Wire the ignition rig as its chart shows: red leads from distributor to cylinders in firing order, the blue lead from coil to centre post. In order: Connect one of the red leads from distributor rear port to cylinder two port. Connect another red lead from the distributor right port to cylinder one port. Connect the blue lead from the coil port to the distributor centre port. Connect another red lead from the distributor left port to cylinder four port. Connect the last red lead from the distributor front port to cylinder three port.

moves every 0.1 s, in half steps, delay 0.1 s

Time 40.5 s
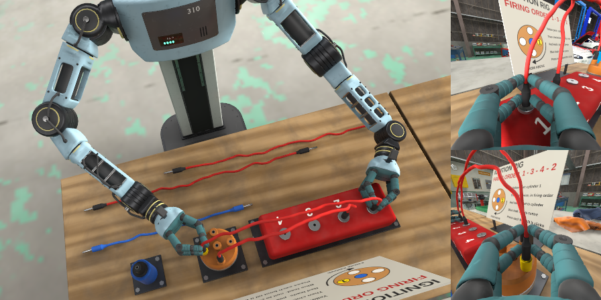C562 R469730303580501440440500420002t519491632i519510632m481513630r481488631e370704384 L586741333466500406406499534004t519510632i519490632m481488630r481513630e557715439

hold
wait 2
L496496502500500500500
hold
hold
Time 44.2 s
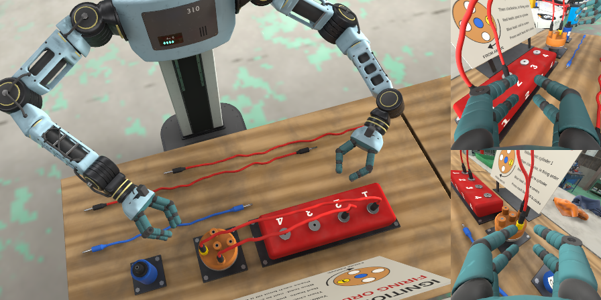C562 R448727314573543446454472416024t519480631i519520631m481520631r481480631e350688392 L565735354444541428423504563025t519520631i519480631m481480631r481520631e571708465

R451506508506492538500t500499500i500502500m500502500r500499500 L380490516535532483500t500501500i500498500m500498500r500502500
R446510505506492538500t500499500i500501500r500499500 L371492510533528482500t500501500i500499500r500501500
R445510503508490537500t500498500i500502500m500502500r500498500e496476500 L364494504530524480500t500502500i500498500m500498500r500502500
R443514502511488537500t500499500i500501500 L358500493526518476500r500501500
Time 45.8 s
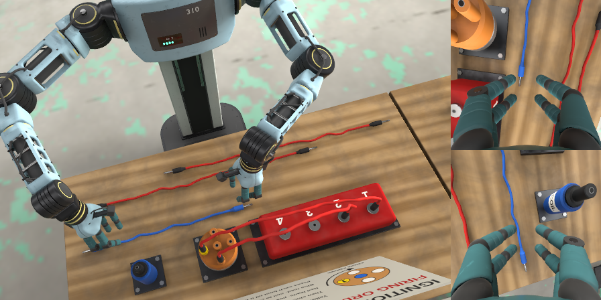C562 R405742313530595487510484402029t519477631i519523631m481523632r481477631e353681388 L495742344483598489463504593030t519523631i519477631m481477632r481523631e543697415

R437546489513484533500 L475540476514514476500
R448546490509484536500 L484548479509510484500
R461546491509484536500 L491560483
R477536496506488529500 L496552491501502498500
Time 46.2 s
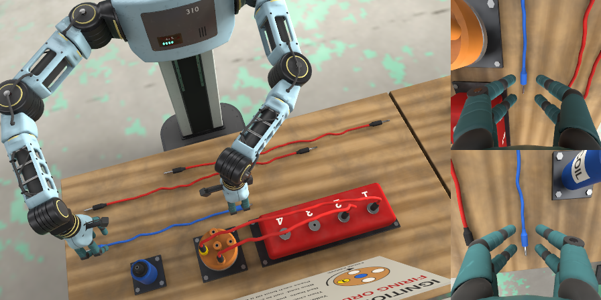C562 R394751311513599497521495402029t519477631i519523631m481523632r481477631e359681383 L490748340498600499472501596030t519523631i519477631m481477632r481523631e528694408

L499534497
hold
hold
hold
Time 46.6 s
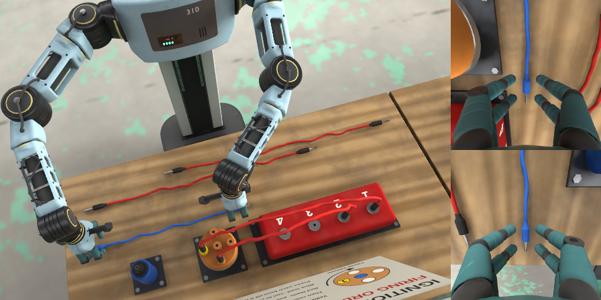C562 R390756310500600501527501404029t519477631i519523631m481523632r481477631e363683381 L490755338499600500473500596030t519523631i519477631m481477632r481523631e523695407

R502498501
hold
hold
hold
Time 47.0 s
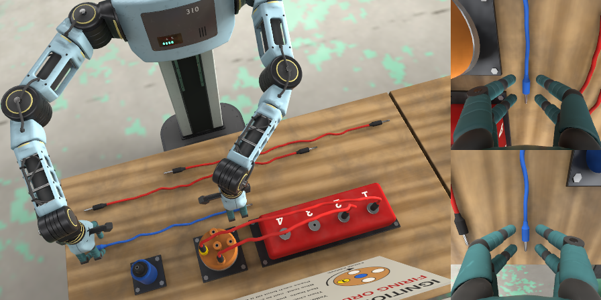C562 R390756310500600500527500404029t519477631i519523631m481523632r481477631e364683381 L490756338499600499472500596030t519523631i519477631m481477632r481523631e523695407

hold
R502498504 L504498505
R504498505
L504498505
hold
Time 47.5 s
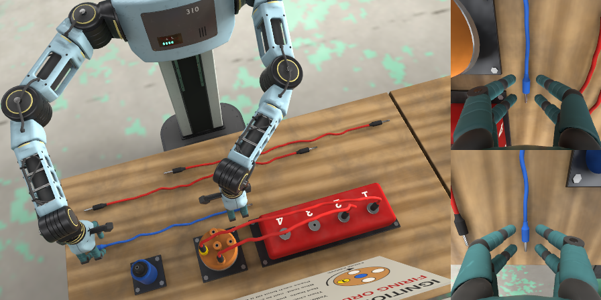C562 R391756310500600500527500404029t519477631i519523631m481523632r481477631e364683381 L490756338499600499472500596030t519523631i519477631m481477632r481523631e524696407

hold
R500510504 L504510505
R498522503t500501500i500498500m500497500r500502500 L508522507t500499499i500502499m500503499r500498499
R498532503497500501500t500504499i500493498m500492498r500507498 L508532507t500495499i500507498m500508498r500493498
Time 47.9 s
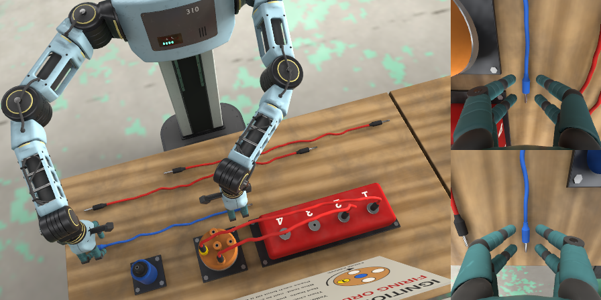C562 R391757310500600501527501404029t519477631i519523631m481523632r481477631e364683381 L490757339499600500472500596030t519523631i519477631m481477631r481523631e524696408

R501532503t500504500i500496500m500496500r500504500 L507534504t500496500i500504500m500504500r500496500
R502532504t500503499i500495498m500494498r500505498 L504532505t500497500i500504499m500505499r500496499
R502528504t500503501i500498501m500499501r500502501 L502526504t500497501i500502501m500501501r500498501
R502518504t500502499i500496499m500495498r500504499 L501518503t500497499i500504499m500505499r500496499
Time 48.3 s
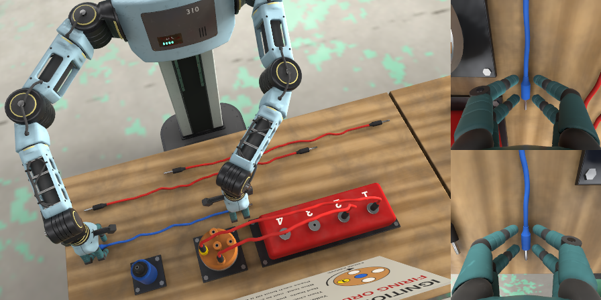C562 R391762310500600499527500404020t519481630i519518630m481517631r481482630e364685381 L491762339499600500472500596022t519519631i519481630m481482631r481518630e523698408

R502510504t500502501i500500501m500500501r500500501 L501510503t500498501i500501501m500500501r500499501
Rt500504499i500495498m500494498r500505498 Lt500496499i500505499m500506499r500495499
Rt500507498i500489496m500488496r500511496 Lt500493498i500509497m500511496r500490497
Rt500510496i500484494m500484493r500515494 Li500509497m500510497
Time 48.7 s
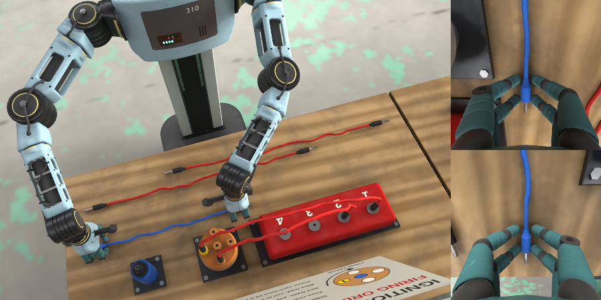C562 R391763311500600499527499404012t518485630i519513629m481514630r481485630e365686380 L491764339499600499473501596012t519514630i519486630m481485630r481514630e522699408

Ri500488495m500485494 Li500507497m500510496
Rt500507498i500490496m500484494r500515495 Lt500493498i500511496m500516494r500485494
Rm500485494 Lt500493497i500512495m500517493r500484493
Lt500493497
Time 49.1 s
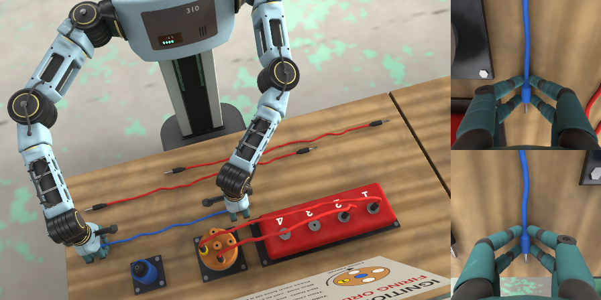C562 R391764310499600499527499404004t518488629i519509628m481513629r481486629e365686380 L491764339500600499472500596004t519511629i519490629m481487630r481514630e522699408

Ri500490496m500484494 Lt500493497m500517493
Rr500516494
hold
Rt500507497
Ri500489495
R502490501 L502492501
R502460501 L500472500499500502500
R504428500499506495500 L498452496494496506500
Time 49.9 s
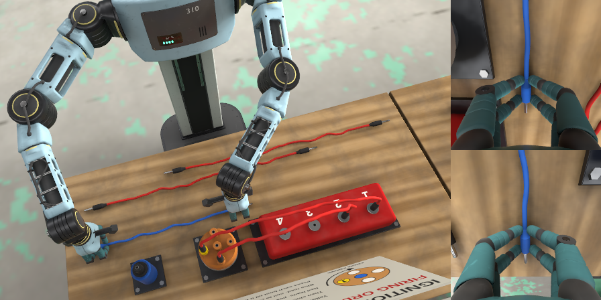C562 R391762310499600499527500404004t518488629i519509628m481512630r481486630e365686380 L491763338499600499472500596004t519511629i519490629m481487630r481514630e523699408

R510402503495512485500 L497436498487492514500
R514398504490520478500e461464519 L494432499481488521500
R517406498486528473500e461468523 L491432495479488525500e555496516
R519422495484532472500 L490436489476486525500e549496515
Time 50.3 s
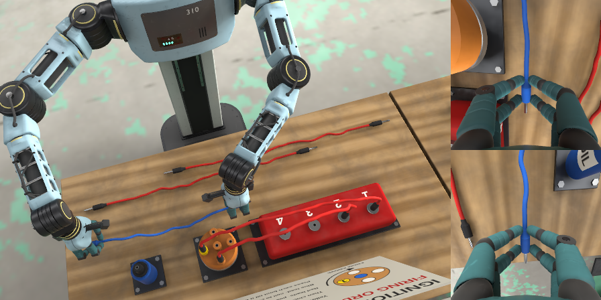C562 R392748310508600495519493402004t518488629i519509628m481512630r481486630e360681383 L490753338492599492468505594004t519511629i519490629m481487630r481514630e529698409

R520436493483536474500m500484493 L487438486474486524500
R521448496482538476500 L486440485472486523500
R523454497481540477500 L487440483472486523500
R523460497481540477500r500517493 L488442481472488523500
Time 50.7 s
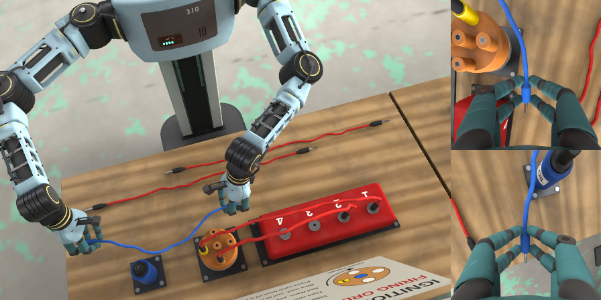C562 R396736308521596479492481402004t518488629i519509628m481512630r481486630e351677389 L487741334478594473458516589004t519511629i519490629m481487630r481514630e539698413

R523466497484540477500 L489448480472488523500
R523470497484538477500 L492454479472488523500
R523472497485538475500 L492458479474488524500
R520472498484536472500 L493462480473488526500
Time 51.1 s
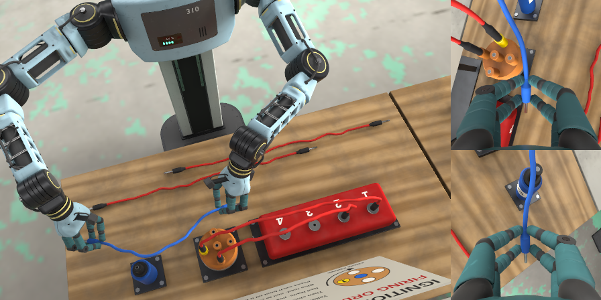C562 R400730306527590464467474409004t518488629i519509628m481512630r481486630e347677393 L485733329469585457448523583004t519511629i519490629m481487630r481514630e543700416

R522474499485536470500 L494466483475488527500
R522476499484534468500 L496470484477488528500
R523478497485532466500 L496474484478488529500
R521480496486530464500 L496478484478488529500
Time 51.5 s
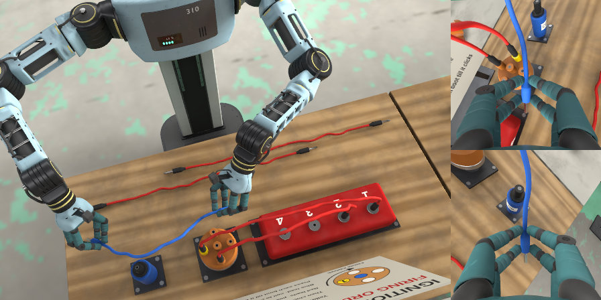C562 R403727305533582452446474420004t518488629i519509628m481512630r481486630e344677397 L483728326461574445440525576004t519511629i519490629m481487630r481514630e545703419

R523480497484528463500 L498480483477488531500
R524480495484524460500 L499484486477490531500e509526524
R525482496485520459500 L501486487477490531500
R526482495483514458500 L500490488478488529500
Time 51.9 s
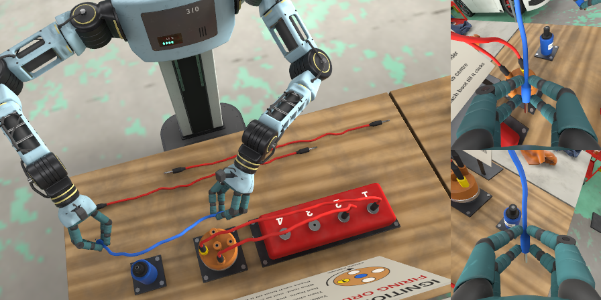C562 R406723304540569440429482432004t518488629i519509628m481512630r481486630e341678400 L482724322453559434431522569004t519511629i519490629m481487630r481514630e546707422

R527484493479510457500 L500492488478488529500
R528484491475502460500 L501494487480488530500
R529486489473498463500 L501494487479488532500
R529490489471494467500 L500494484479488532500
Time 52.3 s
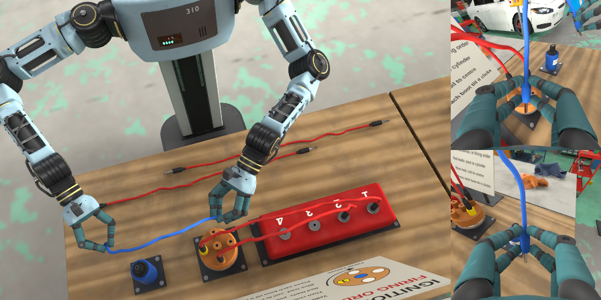C562 R411720302552549430423492437004t518488629i519509628m481512630r481486630e340679403 L482723319449542424423517561004t519511629i519490629m481487630r481514630e547713427

R532492489469490470500 L500496484478488529500
R531494490469490473500 L499498481478488529500
R531496490472490477500 L498500480478488529500
R531500490475494476500e520542482 L499502478478486529500
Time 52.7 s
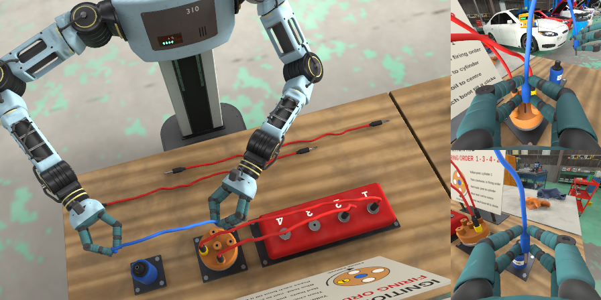C562 R417719299562527427425495434004t518488629i519509628m481512630r481486630e341682402 L482722316449523417416510554004t519511629i519491629m481487630r481514630e543719430

R536502486475498471500 L497504477478486529500
R537508480478504471500 L495510476480488526500
R537516473483508474500 L491514472483490520500
R531518474489510482500 L492514474489492515500
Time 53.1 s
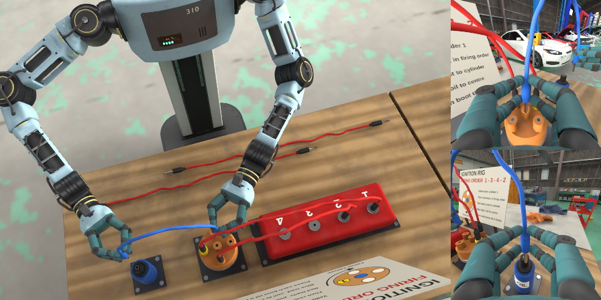C562 R422719296566506425425498434004t518489629i519509628m481512630r481486630e345689398 L481722311453505412412502547004t519511629i519491629m481487630r481514630e537723431

R521512484
hold
hold
hold
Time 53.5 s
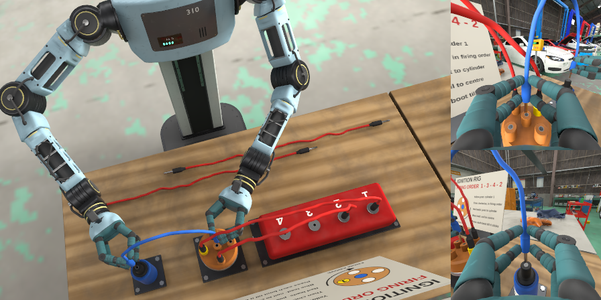C562 R426721293563500423423500437004t518489629i519509628m481512630r481486630e349695395 L480724308455500411411499545004t519511629i519491629m481487630r481514630e534723428

hold
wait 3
R503496502
hold
hold
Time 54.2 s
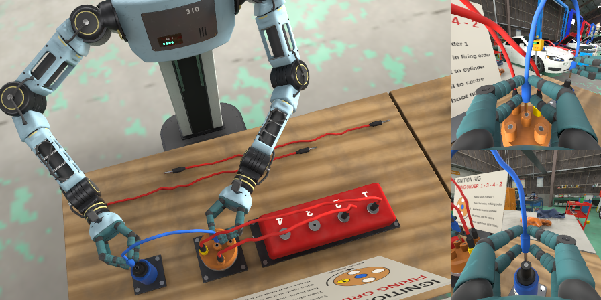C562 R426721293563500422422500437004t518489629i519509628m481512630r481486630e350696395 L480724308455500410410499545004t519511629i519491629m481487630r481514630e534723428

hold
hold
L499500502
R502500501 L497502498
R503502499 L495506497
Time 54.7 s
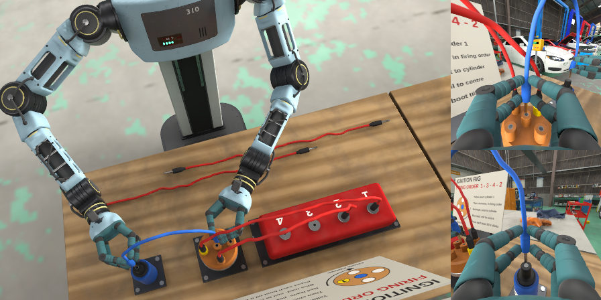C562 R426721293563500422422500437004t518489629i519509628m481512630r481486630e350696395 L480724308455500410410499545004t519511629i519491628m481487630r481514630e534723428

R503504499 L495506497
R503506499 L497510498
R502508501 L499510502
R502508501 L500512504
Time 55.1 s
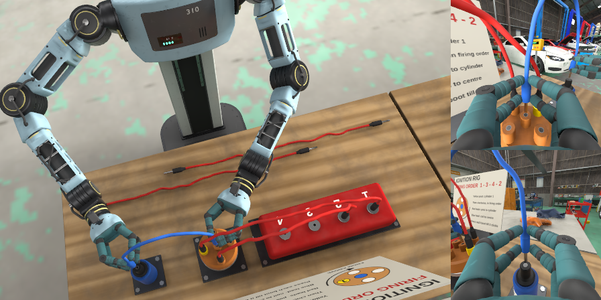C562 R426722292563500422422500437004t518489629i519509628m481512630r481486630e350696395 L479726307455500410411499545004t519511629i519491628m481487630r481514630e533722427

R501510503 L501512505
R502510501 L500510504
R501510503 L501510503
R501510503 L501510503
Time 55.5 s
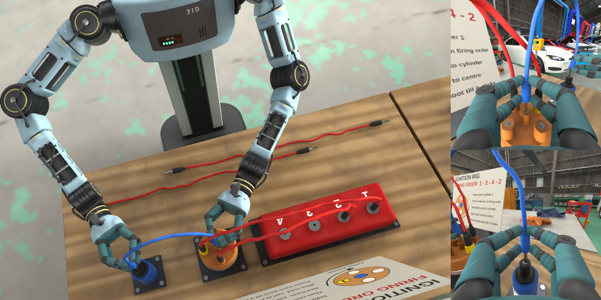C562 R426724292563500422422500437004t518489629i519509628m481512630r481486630e351697394 L479728307456500410410499544004t519511629i519491628m481487630r481514630e534722427

R501514503 L499512502
R502516501 L499512502
R502510501 L499510502
Rm500484493
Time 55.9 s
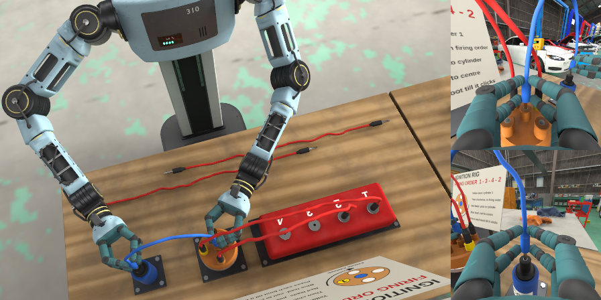C562 R426726292563500422422500437004t518489629i519509628m481512630r481486630e351697394 L479730307455499410410499545004t519511629i519491628m481487630r481513630e534721426

hold
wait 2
R502500501 L502500501500500500500
hold
hold
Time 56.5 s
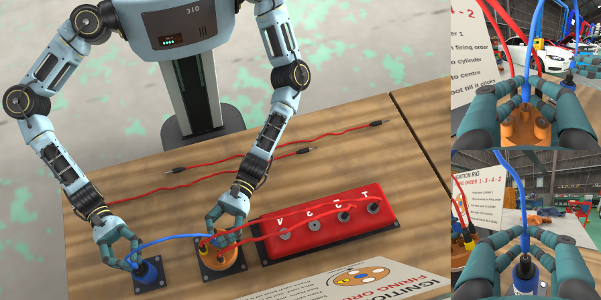C562 R426727292563500422422500437004t518489629i519509628m481512630r481486630e352698394 L479730307455499410410500545004t519511629i519491628m481487630r481514630e534721426

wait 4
R502498501
hold
Rt500506498i500491496m500486494r500515494 Lt500494498i500509496m500515494r500485494
Rt500501499i500498499m500494497r500508497 Lt500499500i500502499m500507497r500493498
Rt500496501i500506502m500503500r500499500 Lt500505501i500494502m500498500r500501500
Rt500494502i500509503m500506501r500496501 Lt500507502i500491503m500495501r500504501
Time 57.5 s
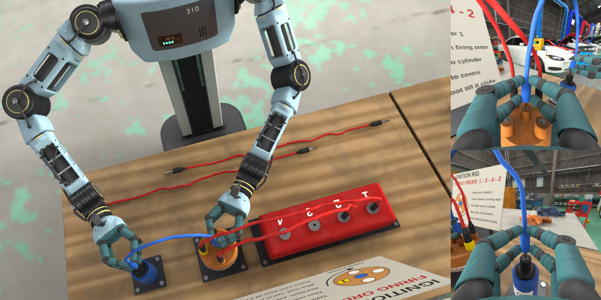C562 R426727292563500422422500437005t518488629i519509629m481513630r481485630e352698394 L479730307455499410410500545005t519511630i519490629m481487630r481514630e534721426

Rt500494502i500510503m500506501 L501498503t500507502i500491503m500495501r500504501
Ri500506502r500497501 Lt500504501i500494501m500496501r500504501
R503492502i500502500m500502500 L499488502t500501500i500498500m500498500r500502500
R504480500r500499500 L496476500500500500500
